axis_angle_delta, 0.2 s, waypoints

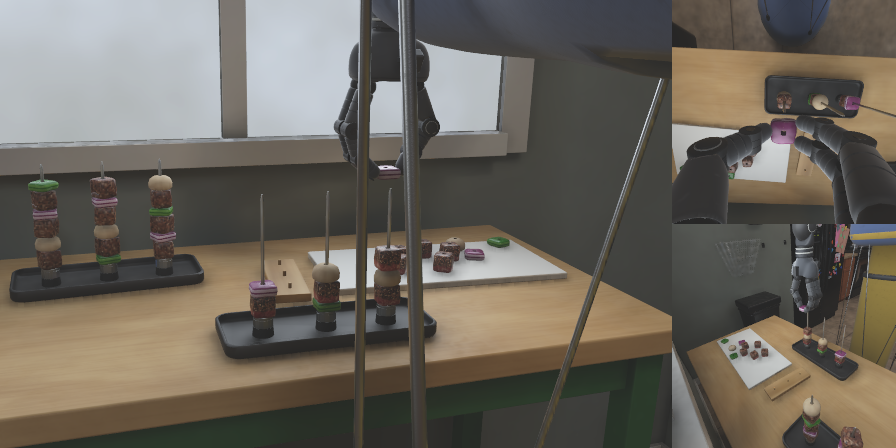R 640 -108 237, 0 0 -100, 11 99 0, 29, tips 0 -27 177, 15 25 178, -15 25 178. Camera -246 346 414, 89 -38 -26, -39 -92 2

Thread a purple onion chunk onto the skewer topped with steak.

position: -0.9 0.1 -0.1; gripper: 1.5; thumb: 0.0 0.7 -0.2; index: 0.0 -0.5 -0.1; middle: 0.0 -0.6 -0.1
